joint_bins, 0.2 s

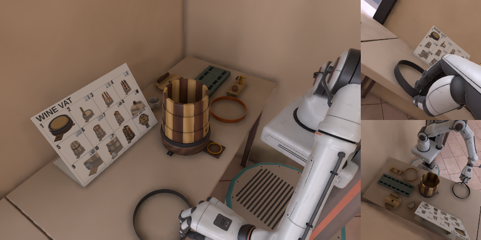R joints -105 52 91 -95 83 117, 132 635 779, 43 10 -90, 88 19 44, 0, tips 22 56 176, 34 76 178, 10 77 178, -14 58 81, -31 58 74. Torso joints 483. Camera -69 865 1533, 53 -51 -68, -69 -72 0

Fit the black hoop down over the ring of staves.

126 131 126 120 138 127 0 128 128 128 128 128 128 128 128 128 128 129 127 128 129 127 128
